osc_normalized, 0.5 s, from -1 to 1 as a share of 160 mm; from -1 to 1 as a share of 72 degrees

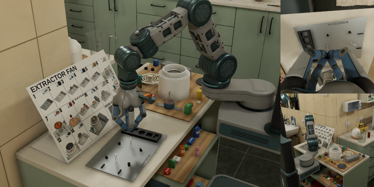R 407 411 101, 0 0 -100, 75 66 0, 12, tips 0 -15 157, 15 0 157, 0 16 157, -16 0 157. Base. Camera -175 1286 797, 46 -75 -47, -86 -51 -1

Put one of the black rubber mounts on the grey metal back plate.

[-0.029, -0.008, -0.076, 0.002, 0.009, 0.000, 0.99, 0.000, 0.000, 0.000, 0.000, 0.000, 0.000, 0.000, 0.000, 0.000, 0.000, 0.000, 0.000, 0.000, 0.000, 0.000]
